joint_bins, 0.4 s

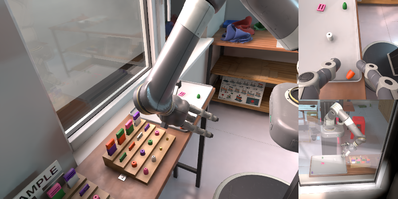R joints -5 41 39 109 162 -101 109, 455 119 56, -8 -67 -74, -99 12 0, 31, tips 0 -28 182, 30 119 161, 0 27 185, -30 119 162. Torso joints 731. Camera 271 692 552, 40 -72 -56, -90 -44 -8

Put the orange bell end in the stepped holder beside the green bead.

128 128 128 128 128 128 128 255 128 100 121 128 130 126 128 152 122 128 130 127 128
